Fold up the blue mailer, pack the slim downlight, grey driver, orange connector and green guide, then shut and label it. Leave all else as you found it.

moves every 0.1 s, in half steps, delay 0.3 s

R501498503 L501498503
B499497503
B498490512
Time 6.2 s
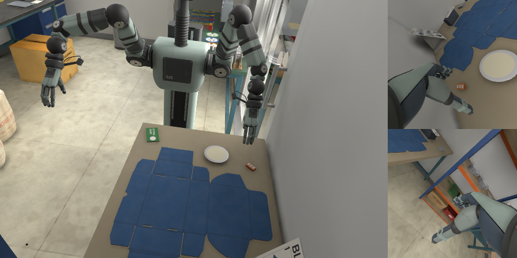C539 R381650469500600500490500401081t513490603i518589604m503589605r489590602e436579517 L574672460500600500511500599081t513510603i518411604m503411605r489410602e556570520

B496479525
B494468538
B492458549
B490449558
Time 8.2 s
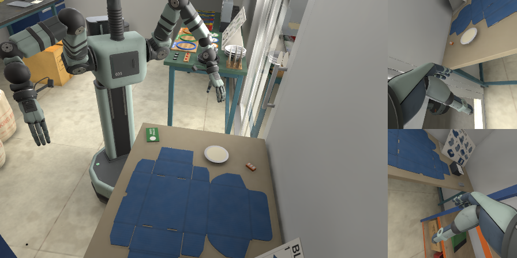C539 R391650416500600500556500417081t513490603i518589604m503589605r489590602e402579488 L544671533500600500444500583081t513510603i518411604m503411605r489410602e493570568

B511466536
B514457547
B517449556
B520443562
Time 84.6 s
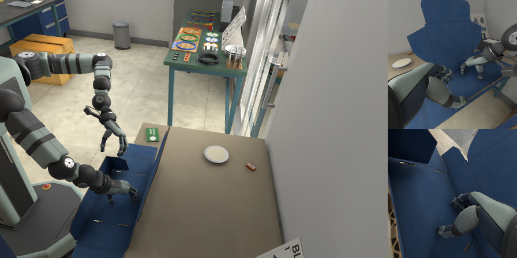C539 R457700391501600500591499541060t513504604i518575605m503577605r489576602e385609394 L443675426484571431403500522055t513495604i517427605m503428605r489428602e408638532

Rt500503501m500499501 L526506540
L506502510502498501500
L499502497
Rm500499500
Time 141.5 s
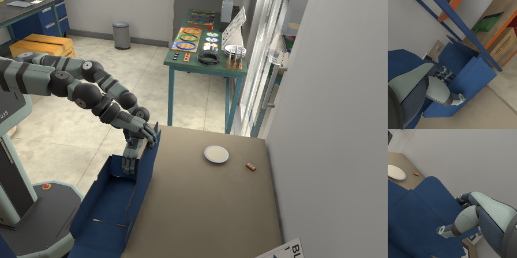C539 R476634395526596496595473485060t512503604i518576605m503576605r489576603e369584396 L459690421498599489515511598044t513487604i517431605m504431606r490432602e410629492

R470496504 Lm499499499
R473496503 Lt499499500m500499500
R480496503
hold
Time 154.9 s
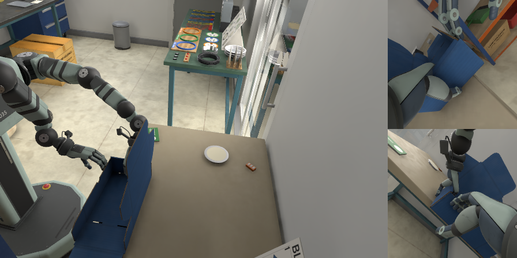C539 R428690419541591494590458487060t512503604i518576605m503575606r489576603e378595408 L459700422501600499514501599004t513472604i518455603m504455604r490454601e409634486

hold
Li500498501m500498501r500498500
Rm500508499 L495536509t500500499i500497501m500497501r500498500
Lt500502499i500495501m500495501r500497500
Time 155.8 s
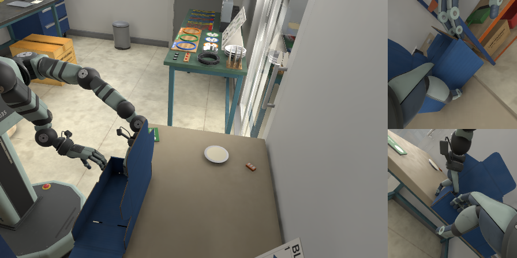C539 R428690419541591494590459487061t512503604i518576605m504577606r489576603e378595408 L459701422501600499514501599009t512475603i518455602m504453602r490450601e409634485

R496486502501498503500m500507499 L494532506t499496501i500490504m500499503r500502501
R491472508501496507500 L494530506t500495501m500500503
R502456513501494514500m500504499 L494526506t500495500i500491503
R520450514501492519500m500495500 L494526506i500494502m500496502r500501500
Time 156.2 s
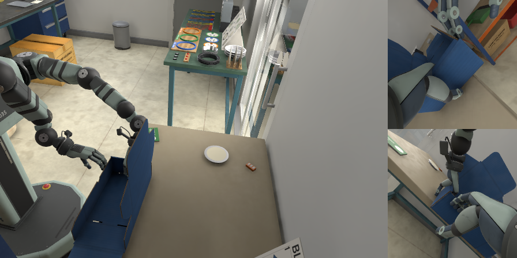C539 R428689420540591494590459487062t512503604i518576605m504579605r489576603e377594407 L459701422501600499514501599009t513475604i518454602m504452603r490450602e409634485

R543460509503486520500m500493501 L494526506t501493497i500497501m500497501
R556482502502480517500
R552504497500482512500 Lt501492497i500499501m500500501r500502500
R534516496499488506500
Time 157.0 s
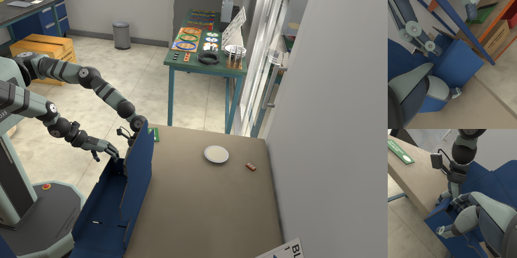C539 R439682421525597500597475502061t512503604i518576605m504576605r489576603e371588389 L459701421501600499514501599007t513473604i517453603m504454603r490454602e409633486

R500520500i500499500
hold
Ri500498501
Ri501498501
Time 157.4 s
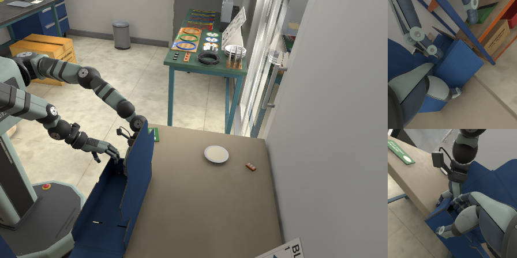C539 R439683422527596501596473502061t512503604i517577605m504576605r489576603e372590388 L459701422501600499514501599007t513473604i517453603m504453603r490454602e409634486

R500514500i501498501 Lt501489497i500499501
R500502500i501497501 Lt502483495i500503500m500501500
R498490499 L496524507t502478492i500505499m500503500
R493474492 L496520507i500505499
R482462483i500499500 L496516507
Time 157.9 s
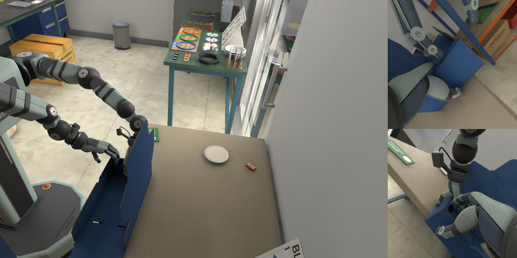C539 R439683422527596501596473502061t512503604i517577605m504576605r489576603e372590388 L459701422501600499514501599007t513473604i517453603m504454603r490454602e409634486

R466458471i500501499 L497510505
R452456468501500503500 L497506505m500502499r500503499
R438448483507496508500 L498502503500498500500
R428442505514492515500 L498498503500496500500
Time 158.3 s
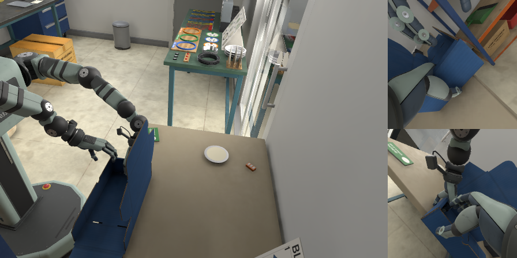C539 R435677418525597501597475502060t512503604i518574606m504576605r489576603e366584384 L459700422500600500514500599005t513471604i518454603m504454604r489453603e409633486

R425438522520490518500e423478445 L499494502
R426438529519488520500 L497490501
R428438533519488520500 Li499506498m500504499
R432442530518490517500e447504452 L497494505
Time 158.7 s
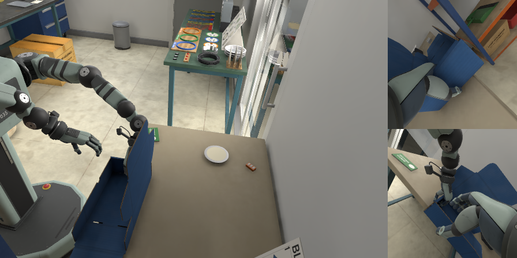C539 R423667417518598508598482504060t512503604i518575605m504576605r489576603e354579377 L459700422500600500512500599005t513471604i518454603m504453604r489454603e409632487

R457464519512494511500e475514458 L499498522
R484486507 L502498540
L504498550
L504498553497498501500e509502542
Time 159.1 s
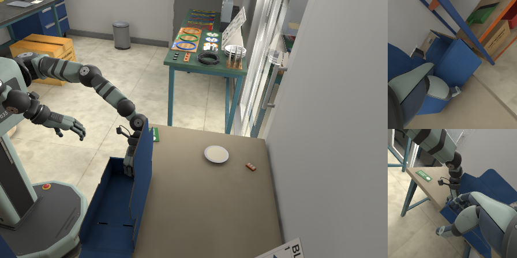C539 R409655424505597522599493510060t512503604i518575605m504576605r489576603e339576367 L459699422500600500512500599004t513470604i517453604m503454604r489455602e409632487

L501498551e507504541
L501498551e505498540
L501498551i500507497m500503498r500501499
L502498549
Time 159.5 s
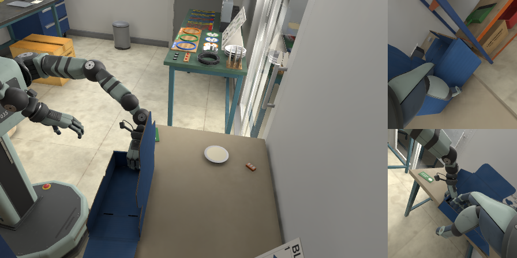C539 R408654424503597523599494510060t512503604i518575605m504576605r489576603e338577365 L460699432500600499511501599004t513471604i517453604m503454604r489455602e411630495

L502500549
R497500501 L502498549
L499498550
L501498551
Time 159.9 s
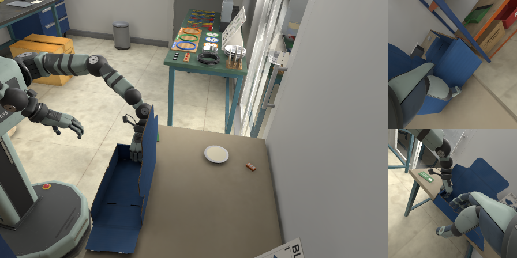C539 R408654424503597523599494510060t512503604i518575605m504576605r489576603e338577365 L461699442500600500511500599004t513471604i517453604m503454604r489454602e412628504

L502500549
L502498549500498500500
L502498549
L502498545
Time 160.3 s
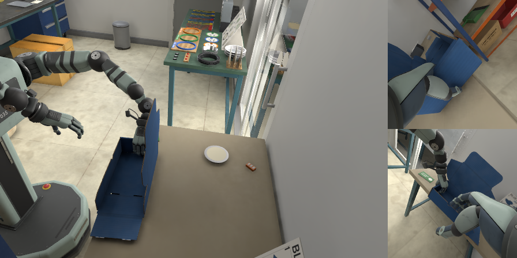C539 R408654424503597523599494510060t512503604i518575605m504576605r489576603e338577365 L462699453500600500511500599004t513470604i517453604m503454604r489454602e412627512

L501498531t501481492
hold
hold
hold
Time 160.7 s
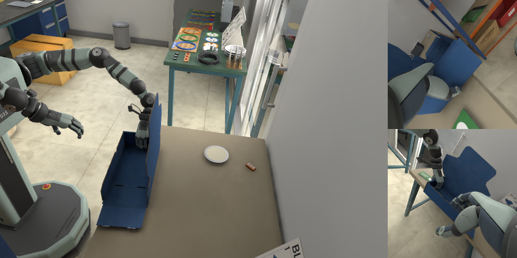C539 R408654424503597523599494510060t512503604i518575605m504576605r489576603e338577365 L463699463500600500510500599004t513470604i517453604m503454604r489454602e411625519

hold
L497498501498504499500
L497498501498506499500
L497498501498508499500
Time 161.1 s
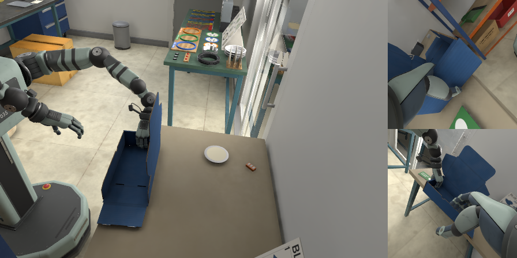C539 R408654424503597523599494510060t512503604i518575605m504576605r489576603e338577365 L463699463500600500511500599004t513470604i517453604m503454604r489454602e411625519

L497498501500508500500
L496498500500508500500
L497498498500508500500
Lt500481493i500508497m501504498
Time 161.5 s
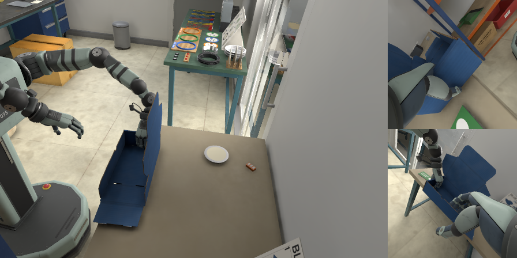C539 R408654424503597523599494510060t512503604i518575605m504576605r489576603e338577365 L463699463500600500516500599004t513470604i517453604m503453604r489454602e411625518

L497498501498502499500
hold
hold
L498498499500500500500t500485494i500506497m500503498r501501500
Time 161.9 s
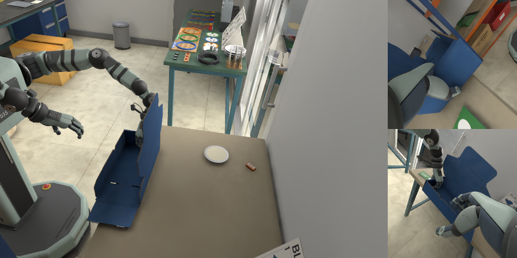C539 R408654424503597523599494510060t512503604i518575605m504576605r489576603e338577365 L463699463500600500519500598004t512470604i517453604m504453604r489454602e411626517

Lt500495498i500502499m500501499r500501500
Lt500501500i500499500m500499500r499500500
Lr500499500
Li500499500m500499500
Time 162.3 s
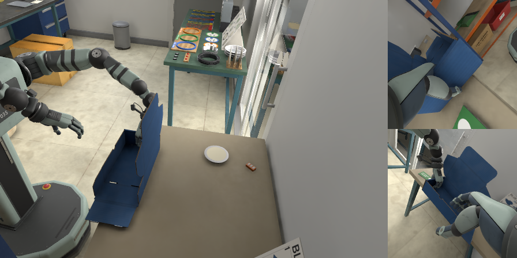C539 R408654424503597523599494510060t512503604i518575605m504576605r489576603e338577365 L463699463500600500520500598005t512471605i517453603m504453604r489454602e411626516

Lt500499499i500499500m500498500r500498500
Lt500501499i500497500m500497500r500497500
Lt500507499i500492501m500493501r500491500
Lt500510499i500488501m500489501
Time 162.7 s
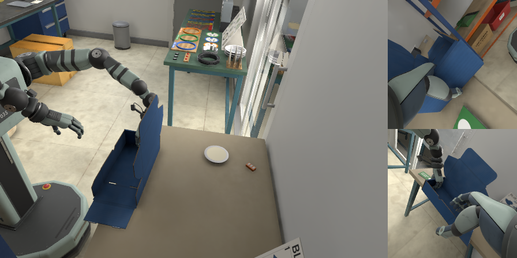C539 R408654424503597523599494510060t512503604i518575605m504576605r489576603e338577365 L463699463500600500520500598009t512474605i517452604m504452604r489453602e411626516

Lt500511500i500486501m500487501r500488500
Lt500509501i500489501m500489501r500490500
Lt500505501r500491500
Li500498500
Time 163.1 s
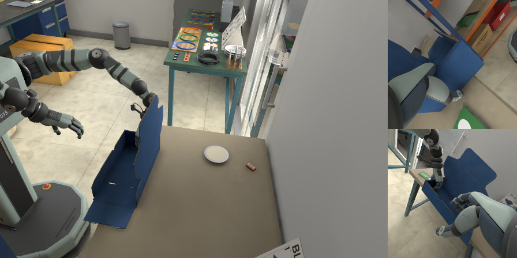C539 R408654424503597523599494510060t512503604i518575605m504576605r489576603e338577365 L463699463500600500520500598025t512481604i517442605m504443605r489444602e411626517

hold
hold
hold
L497496501
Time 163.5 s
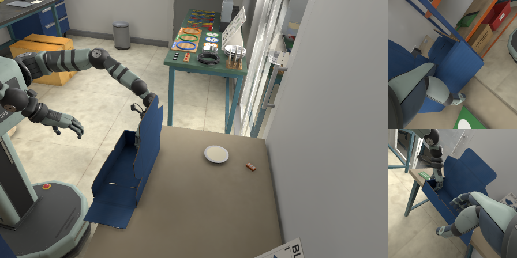C539 R408654424503597523599494510060t512503604i518575605m504576605r489576603e338577365 L463699463500600500519500598040t512487605i517434605m504434605r489434602e411626517

L497492501500496500500
L500486500500492500500
L500482500500492500500
L500480500500492500500
hold
L498494499500498500500
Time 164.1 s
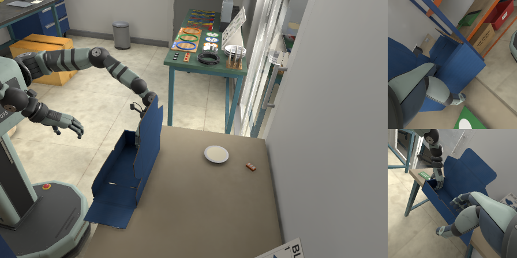C539 R408654424503597523599494510060t512503604i518575605m504576605r489576603e338577365 L463698463500600499516501599040t512487605i517434605m504434605r489434602e411625517

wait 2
L497500501
hold
L495500502 B501501499
L492498502 B501502498
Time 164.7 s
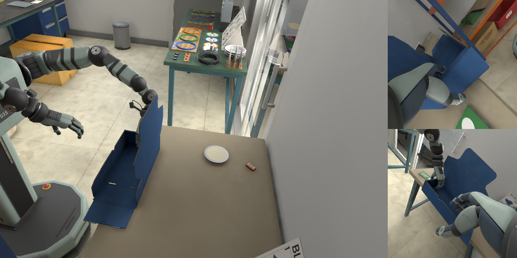C539 R408654424503597523599494510060t512503604i518575605m504576605r489576603e338577365 L464696463500600500513501599040t512487605i517434605m504434605r489434602e410623518

L492498502500498500500 B502503497
L494498503 B502504496
L491498504500498500500 B503505495
L489498503500498500500 B503505494
L488498505500496500500 B504505494
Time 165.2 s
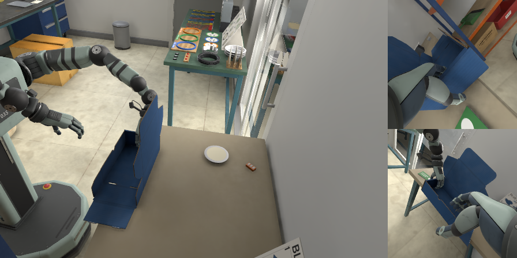C539 R408654424503597523599494510060t512503604i518575605m504576605r489576603e338577365 L463696463500600500513500599040t512487605i517434605m504434605r489434602e411623520

L486498504 B504506493
L485498505500496500500 B505508492
L484500505e498506515 B505509491
L483500506500496500500 B506509490
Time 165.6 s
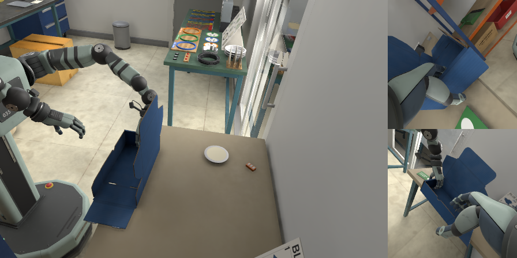C539 R410654424504597523600494508060t512503604i518575605m504576605r489576603e338577367 L463696463500600500513500599040t512487605i517434605m504434605r489434602e413622522

L482500508500496500500 B506509489
L483496506500496500500 B507510489
L478498506500496500500 B507510488
L477498508500494500500 B507511488
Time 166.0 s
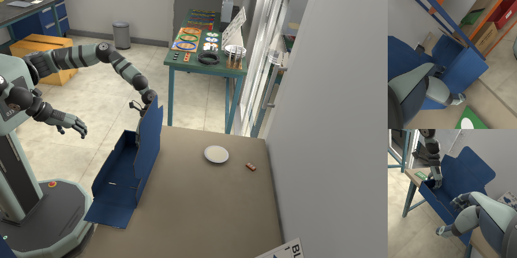C539 R411654425504597523600494505060t512503604i518575605m504576605r489576603e339577369 L463696463500600500513500599040t512487605i517434605m504434605r489434602e417622527

L475498507 B508512487
L474496506501496498500 B510514487
L470496504501494498500 B511514487
L471498502500494500500 B511514488
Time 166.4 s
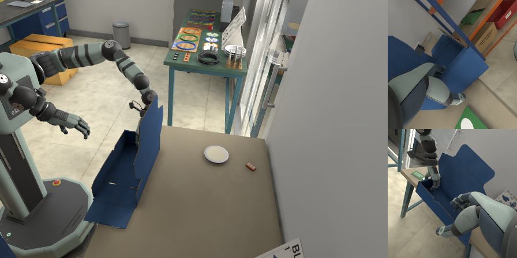C539 R414654425505597522600495502060t512503604i518575605m504576605r489576603e338577371 L463696463499600500513500599040t512487605i517434605m504434605r489434602e421621531

L470498504500494500500 B511512488
L469498503500494500500 B510512486
L472498505500494500500 B509511485
L476502509500494500500 B508512484
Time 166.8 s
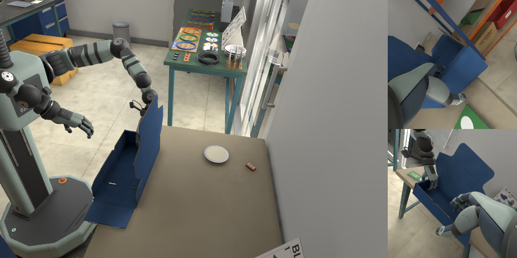C539 R417654426506597522600495498060t512503604i518575605m504576605r489576603e338578374 L464696464500600500513500599040t512487605i517434605m504434605r489434602e427620537

L480504514500492500500 B508514482
L480504514499492502500 B508516481
L476502514499494502500 B508516482
L472498509500494500500 B508516482
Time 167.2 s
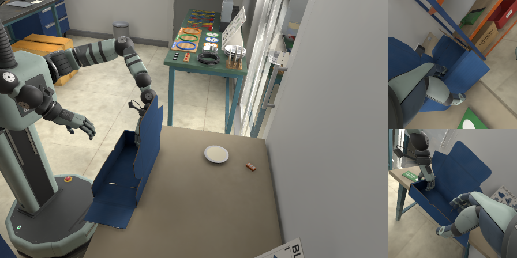C539 R420654424507597522600494493060t512503604i518575605m504576605r489576603e342577379 L463695462501600500513500599040t512487605i517434605m504434605r489434602e436620542

L468496507500494500500e495508518 B508516482
L469496506500494500500 B509516482
L473502510500494500500 B510515483
L474500508500494500500 B510515483
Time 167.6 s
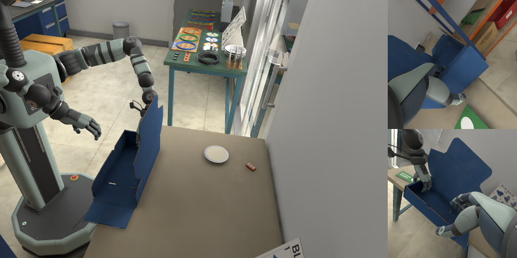C539 R424654426508597521599495489060t512503604i518575605m504576605r489576603e343577383 L464696463500600500513501599040t512487605i517434605m504434605r489434602e442620545

L474500508500494500500 B510515484
L472498509500494500500 B510515484
L472498509500492500500 B510515484
L473498510500494500500 B509514484
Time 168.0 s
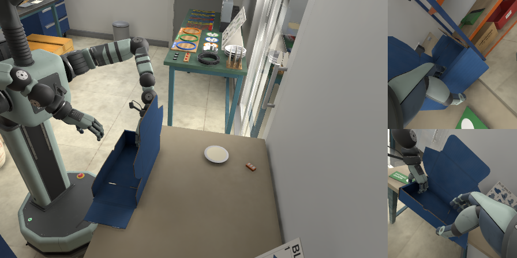C539 R427654425509597521598494484060t512503604i518575605m504576605r489576603e344577386 L463696463500600499513501599040t512487605i517434605m504434605r489434602e450621548

L473498508500494500500 B509514484
L473498508500494500500 B509514484
L475498507500494500500 B508513485
L477498508500494500500 B508513486
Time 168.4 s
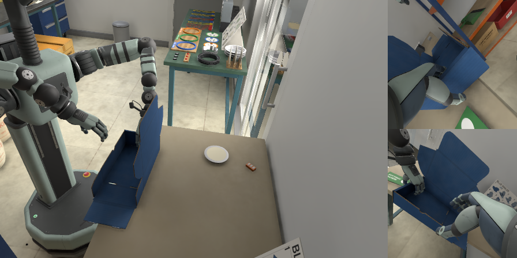C539 R431654425510597521597494478060t512503604i518575605m504576605r489576603e346577391 L463696463500600499513501599040t512487605i517434605m504434605r489434602e460621551

L474500508500494500500 B508513486
L477500508 B508512487
L480500507500496500500 B508511487
L480498507500494500500 B507511488
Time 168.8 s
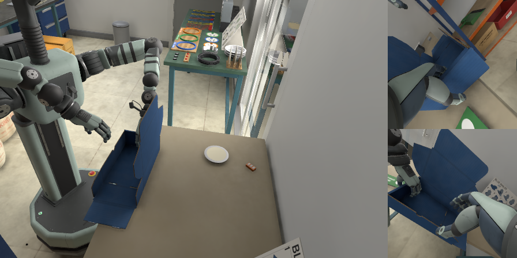C539 R434654424511597520597494475060t512503604i518575605m504576605r489576603e347577393 L463696463500600499513501599040t512487605i517434605m504434605r489434602e466621551

L478498506 B507511488
L480498507500496500500 B506510489
L483498506501496498500 B506509490
L484498505501496498500 B505508491
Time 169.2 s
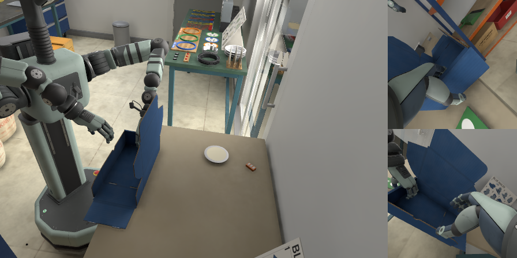C539 R436654424512597520596494471060t512503604i518575605m504576605r489576603e349577396 L463696462500600499513501599040t512487605i517434605m504434605r489434602e473622551

L485498503500496500500 B505508491
L486500504 B504507492
L488500505500498500500 B504506493
L488500505500498500500 B504505494
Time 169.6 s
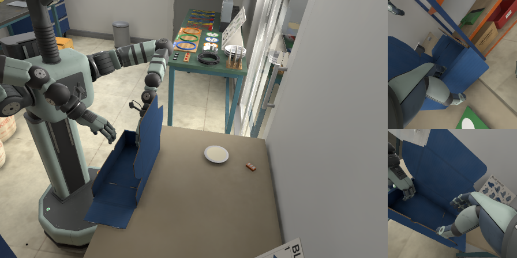C539 R439654424512597519595494468060t512503604i518575605m504576605r489576603e350577398 L463696463500600500513500599040t512487605i517434605m504434605r489434602e479621550

L489498503500498500500 B503505495
L492498502500498500500 B503505495
L494498503 B502504496
L494498503 B502502497
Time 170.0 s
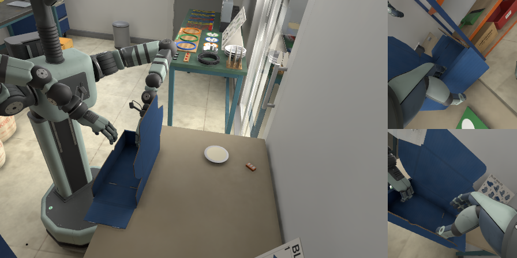C539 R440654423513597519594494466060t512503604i518575605m504576605r489576603e351577400 L463696462500600499514501599040t512487605i517434605m504434605r489434602e483621549

L495500502 B501501498
hold
hold
hold
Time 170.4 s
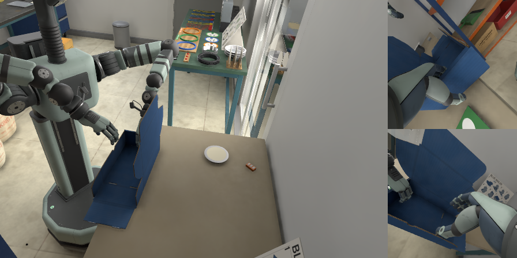C539 R441654423513597519594494465060t512503604i518575605m504576605r489576603e352577401 L464696463500600499514501599040t512487605i517434605m504434605r489434602e485621549

R483514481510492499500t500502500i500497500m500498500r500499500 L497508501500502500500t500496500i500502500m499502500r501503500
R468530459522482498500t500505500i500495500m500495500r500496500 L496516502t500493500i500505500m499506500r501506500
R461538448528478500500 L496520500501504498500t500490500i500508500m500509500r500509500
R458538449526478499500t500505500m500499500r500496500 L497518498t500495500i500510500m500506500r500506500
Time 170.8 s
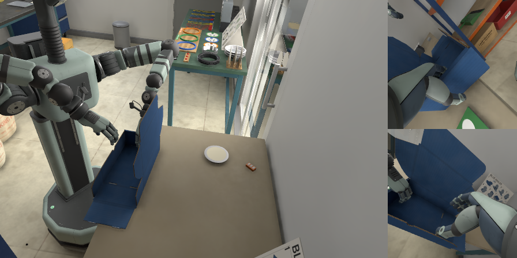C539 R441654423513597519593494465060t512503604i518575605m504576605r489576603e352577401 L463696462500600499514501599040t512487605i517434605m504434605r489434602e485621549

R459536454526478499500t500501500m500499500r500500499 L499516502t500495500i500504500m500506500r500506500
R461538459526478499500r500499500 L500512504500500500500t500496500i500504500m500504500
R463540460525478500500 L500514504t501496499i500501500m500501500
R463542460525478500500 L500518504t501492498i500504499m500503499r500503500
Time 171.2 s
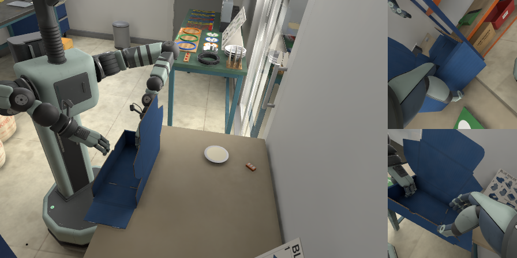C539 R432662413509592539598499480051t512508604i518570605m504572605r489572602e337597384 L463700462500600500516500599023t512479605i517443605m503443605r490442602e486623548

R463544460525478500500 L501520507r500504500
R462544462526478499500 Lr500504500
R460546466526478499500
R464544470523480499500
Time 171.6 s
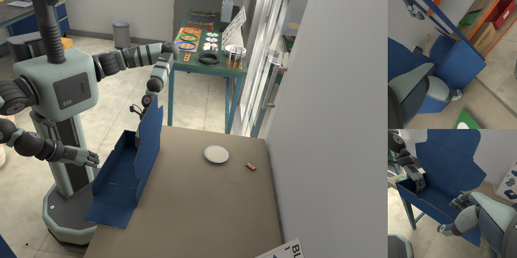C539 R425669406503584554600501494051t512508604i518570605m504571605r489572602e332607379 L463700462500600498516502599019t512477605i517445605m503445605r490446602e486624548

R478528483513488501500
hold
hold
R502498501500500500500
